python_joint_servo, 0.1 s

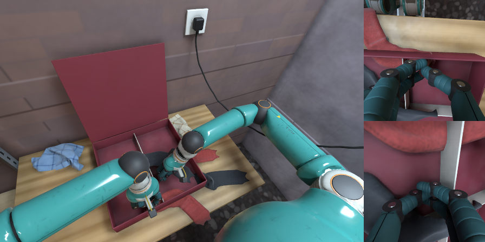R joints 115 36 -77 109 78 -65 10, 424 127 761, 7 41 -91, -2 91 41, 0, tips 0 5 141, 12 -4 141, -12 -3 143. L joints 130 94 -86 143 111 -80 -14, 330 213 835, -8 -6 -99, -2 100 -6, 0, tips 0 3 143, 12 -3 146, -12 -6 147. Torso joints 307. Base. Camera 149 236 1447, 56 -34 -75, -43 -90 8
right.servo_j([2.005, 0.631, -1.340, 1.910, 1.356, -1.131, 0.178])
right.gripper.move(0.000)
right.move_thumb(0.000, 0.005, 0.141)
right.move_index(0.012, -0.004, 0.141)
right.move_middle(-0.012, -0.003, 0.143)
left.servo_j([2.270, 1.646, -1.496, 2.498, 1.930, -1.388, -0.250])
left.gripper.move(0.000)
left.move_thumb(0.000, 0.003, 0.143)
left.move_index(0.012, -0.003, 0.146)
left.move_middle(-0.012, -0.006, 0.147)
torso.move(0.307)
base.move(0.000, 0.000, 0.000)

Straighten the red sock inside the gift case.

right.servo_j([1.990, 0.625, -1.358, 1.906, 1.333, -1.126, 0.181])
right.move_thumb(0.000, -0.004, 0.145)
right.move_index(0.012, 0.004, 0.147)
right.move_middle(-0.012, 0.004, 0.146)
left.servo_j([2.247, 1.644, -1.503, 2.483, 1.907, -1.382, -0.265])
left.move_thumb(0.000, -0.024, 0.125)
left.move_index(0.012, 0.021, 0.131)
left.move_middle(-0.012, 0.020, 0.131)
